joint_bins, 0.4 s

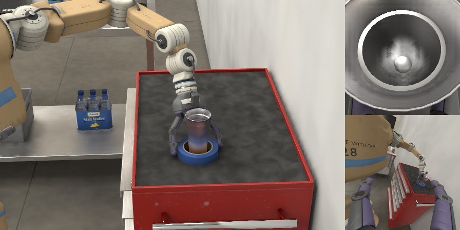R joints 76 37 -57 91 -60 56 123, 336 -57 283, -44 88 -16, 81 47 35, 126, tips 0 -74 146, 0 74 147. L joints 58 88 -71 92 -45 13 157, 409 517 22, 50 -28 -82, -49 -87 0, 116, tips 0 67 146, 0 -66 147. Torso joints 582. Camera 1274 -491 880, -60 63 -50, 73 68 -1

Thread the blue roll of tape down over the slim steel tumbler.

128 128 128 128 128 128 128 255 128 128 128 128 128 128 131 136 132 133 122 131 129 237 128 128 128 128 129 128 128
